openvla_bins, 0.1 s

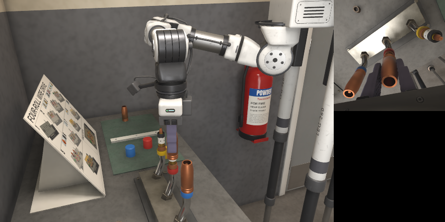R 12 76 624, 3 92 38, 5 -38 92, 26. Base. Camera 494, -3 -92 -38

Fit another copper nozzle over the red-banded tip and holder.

128 132 130 128 128 128 43 128 128 128
